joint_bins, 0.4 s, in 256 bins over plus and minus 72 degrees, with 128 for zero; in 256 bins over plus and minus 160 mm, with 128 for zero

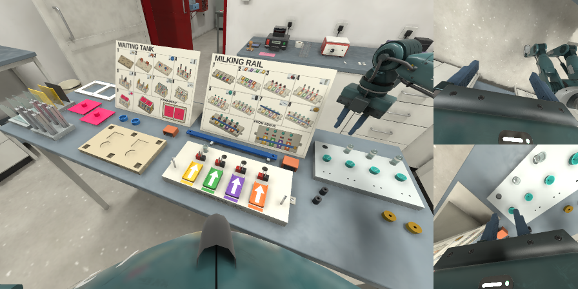R joints 89 58 -83 77 -92 95 71, 519 -404 136, 0 0 -100, -79 -62 0, 32. L joints 94 115 -72 127 -78 108 2, 217 471 206, 0 0 -100, -19 -98 0, 110. Torso joints 403. Base. Head 0 45. Camera 110 0 473, 70 0 -71, 0 -100 0

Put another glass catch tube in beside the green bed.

123 131 126 114 127 121 111 75 128 128 128 128 128 128 128 255 128 128 128 128 128 128
